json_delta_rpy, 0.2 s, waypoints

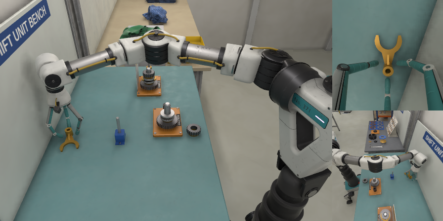R 724 -470 21, 0 0 -100, 86 -51 0, 54, tips 0 -34 199, 29 17 200, -28 16 200. Base. Camera 577 373 723, -24 -75 -62, -95 30 0

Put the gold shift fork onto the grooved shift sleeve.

{"arm": {"position": {"x": 0.5, "y": 0.2, "z": 0.3}, "grip": 0.23, "thumb": {"thumb_x": 0.0, "thumb_y": 8.0, "thumb_z": 0.0}, "index": {"index_x": -8.0, "index_y": -4.0, "index_z": 0.0}, "middle": {"middle_x": 8.0, "middle_y": -4.0, "middle_z": 0.0}}}
